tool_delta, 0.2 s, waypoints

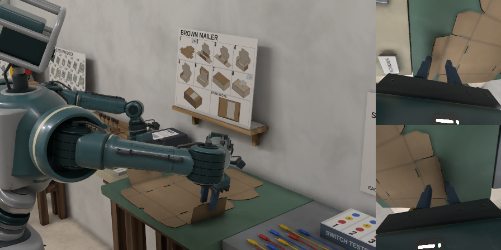R 44 715 1499, -14 97 21, 54 25 -80, 34. L -169 718 1809, 14 97 -20, 55 -25 -80, 37. Base. Camera 768, -1 30 95, 100 2 0

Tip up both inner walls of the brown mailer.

R500500509501499500488 L501501506499499500486 B500500500
